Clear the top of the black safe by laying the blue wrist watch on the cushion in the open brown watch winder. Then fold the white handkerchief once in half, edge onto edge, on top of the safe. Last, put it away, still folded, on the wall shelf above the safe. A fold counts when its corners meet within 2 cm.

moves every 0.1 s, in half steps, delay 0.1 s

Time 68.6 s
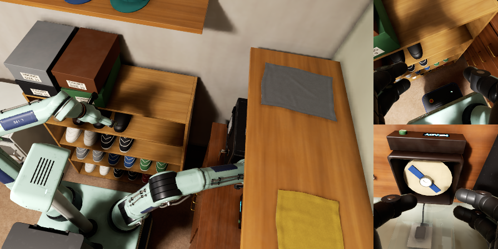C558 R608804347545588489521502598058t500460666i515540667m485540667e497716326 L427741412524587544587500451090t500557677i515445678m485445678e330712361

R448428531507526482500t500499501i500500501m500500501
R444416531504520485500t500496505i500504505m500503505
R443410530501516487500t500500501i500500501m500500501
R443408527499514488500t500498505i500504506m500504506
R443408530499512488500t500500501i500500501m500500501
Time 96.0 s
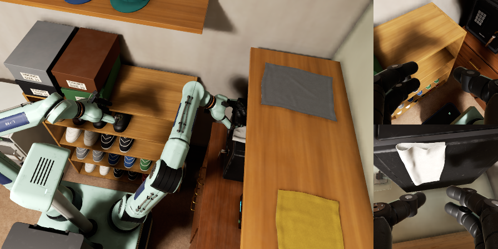C558 R578744419582557496519480596031t500472677i515526678m485526678e498715336 L437730411546574549575497434056t500540677i515462678m485462678e326712359

R482494503497510502500 L474494499
hold
L499498498500498503500
hold
hold
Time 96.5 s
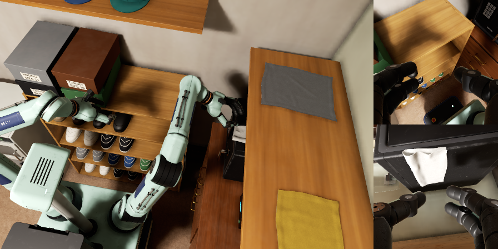C558 R575743420580559490525483595031t500472677i515526678m485526678e498716341 L432729411541577549577500437059t500541677i515460678m485460678e325713358

R510512497501502494500t500501500
R522526493501502487500i500499500m500499500
R535540490499504478500 L501500502
R542548486500506473500t500501500
R545554487500506470500i500499500m500499500
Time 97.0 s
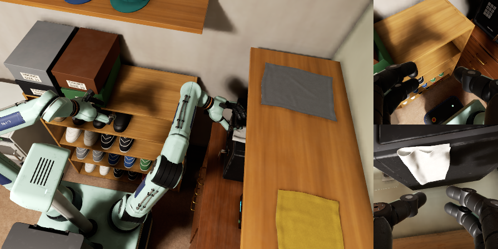C558 R581749418586549488525480595030t500473677i515525678m485525678e499716341 L432729411541577550577500437059t500541677i515460678m485460678e325712358

R547556486500504470500
R537552490501502477500
R527546493501502487500
R516536495
R510528497
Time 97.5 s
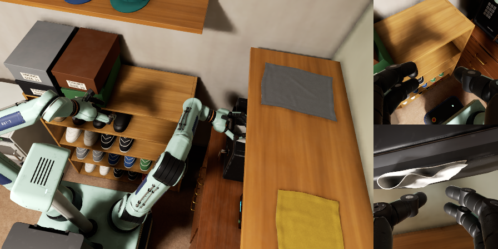C558 R591763415594531485524475594028t500474677i515525678m485525678e501717344 L432729411541577550577500437059t500541677i515460678m485460678e325712358

R504516499500500500500
hold
R500500500
hold
hold
R500504500
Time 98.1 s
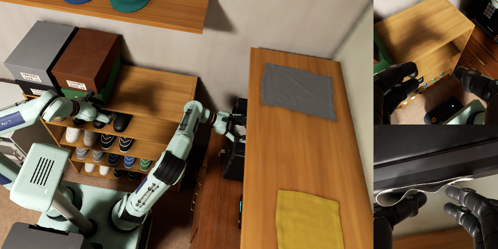C558 R592765415594531485524475594028t500474677i515525678m485525678e501717345 L432729411541577550577500437059t500542677i515460678m485460678e325712358

R500508500
R500512500
R500512500
R498512501
R500500500
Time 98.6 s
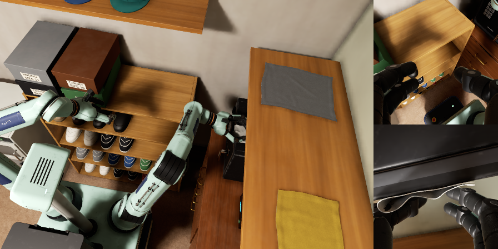C558 R592767415594531485524474594028t500475677i515525678m485525678e501717345 L432729411541577550577500437059t500541677i515460678m485460678e325712358

Rt500499500
hold
hold
Rt500499500
hold
hold
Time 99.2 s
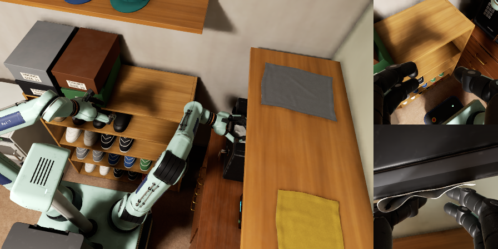C558 R592767415594531485524475594029t500474676i515525678m485525678e501717345 L432729411541577550577500437059t500541677i515460678m485460678e325712358

R500502500
R496502501i500499500
R485504503
R475504506
R469504505
R471504504
R474504505
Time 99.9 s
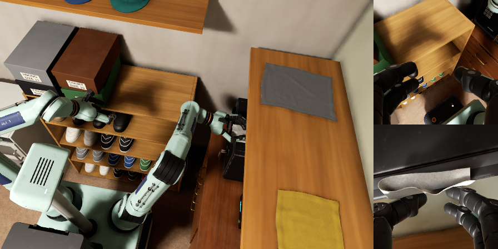C558 R588767416594531485523474594028t500474676i515525678m485525678e500717345 L432729411541577550577500437059t500542677i515460678m485460678e325712358

R478504504
R487504502t500498501
Ri500498500
hold
hold
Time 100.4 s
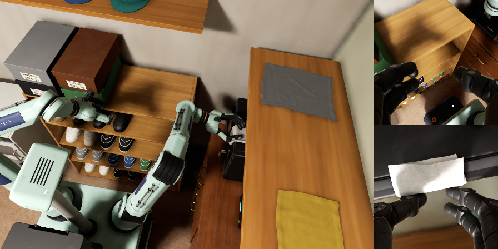C558 R583767416594531485523474594029t500474677i515525678m485525678e500717345 L432729411541577550577500437059t500542677i515460678m485460678e325712358

R494488502
R487474502t500498500i500499500m500501500
R478466501510502497500i500501500
R473468500522502496500i500502500
R467482499529504496500t500499500i500504500m500502500
